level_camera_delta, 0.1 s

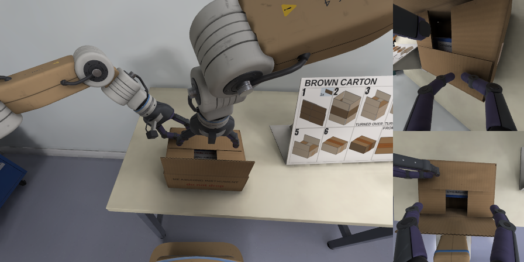R 33 380 275, 1 97 26, 100 0 -4, 126, tips 0 -79 143, 0 72 147. L -42 444 356, 58 81 3, -81 58 -4, 11, tips 0 13 144, 0 -15 146. Base. Head 0 50. Camera 567, 0 77 64, 100 0 0

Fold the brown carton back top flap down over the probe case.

R501500501499500499500t500503502i500504499 L498511501500500501528t500528506i500500500 B500500500
